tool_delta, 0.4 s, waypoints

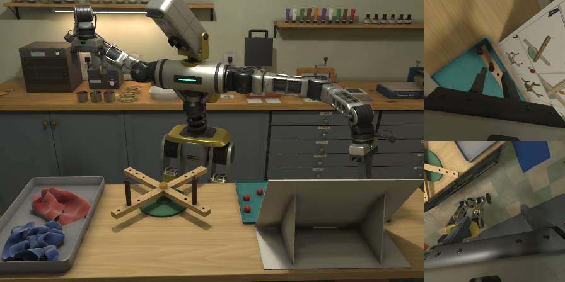R -470 353 1476, 0 100 0, -97 0 26, 110. L 511 607 1097, 17 97 -17, -69 0 -73, 33. Base. Camera 761, 0 40 92, 100 -1 0

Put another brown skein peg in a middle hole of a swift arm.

R500500500 L506493506500501499500 B500500500
